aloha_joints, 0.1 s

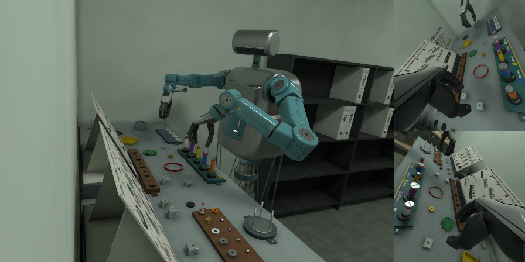R joints 55 76 -53 123 88 -57 -9, 402 -263 193, 0 0 -100, 62 78 0, 43, tips 15 18 124, 24 76 125, 6 76 125. L joints 35 55 -25 128 73 -78 -2, 393 207 194, 0 -1 -100, -61 80 -1, 39, tips 15 -20 124, 24 -73 126, 6 -74 125. Torso joints 399. Base. Camera 837 1117 514, -40 -88 -26, -91 39 10
[0.606, 0.961, -0.441, 2.236, 1.274, -1.369, -0.029, 0.40, 0.015, -0.020, 0.124, 0.024, -0.073, 0.126, 0.006, -0.074, 0.125, 0.956, 1.323, -0.922, 2.146, 1.529, -1.000, -0.159, 0.45, 0.015, 0.018, 0.124, 0.024, 0.076, 0.125, 0.006, 0.076, 0.125, 0.399, 0.000, 0.000, 0.000]

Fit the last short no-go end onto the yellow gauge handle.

[0.601, 0.988, -0.421, 2.199, 1.296, -1.361, -0.062, 0.41, 0.015, -0.019, 0.124, 0.024, -0.074, 0.126, 0.006, -0.075, 0.125, 0.956, 1.323, -0.922, 2.146, 1.529, -1.001, -0.159, 0.45, 0.016, 0.018, 0.124, 0.024, 0.075, 0.125, 0.007, 0.076, 0.125, 0.399, 0.000, 0.000, 0.000]
